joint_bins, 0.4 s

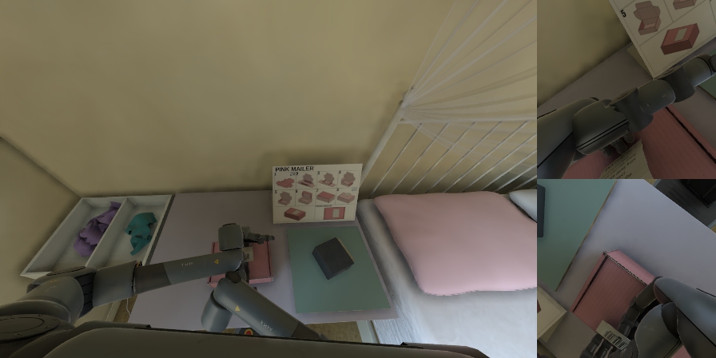R joints -4 -1 -64 91 137 77 61, 344 107 891, 98 2 -22, -21 -15 -97, 12, tips 15 14 124, 23 40 114, 6 44 113, -14 62 121. L joints 19 46 -71 109 11 -64 86, 408 107 860, -26 -11 -96, -95 -12 27, 37, tips 125 -14 39, 26 -69 125, 6 -65 129, -15 -70 121. Torso joints 843. Base. Head 3 48. Camera 129 4 1597, 67 4 -74, 5 -100 0

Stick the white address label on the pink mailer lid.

128 128 128 128 128 128 128 35 128 128 128 128 131 130 128 128 128 128 128 128 128 129 129 130 129 127 128 100 128 128 128 128 128 128 128 128 128 128 128 128 128 128 128 128 128 128
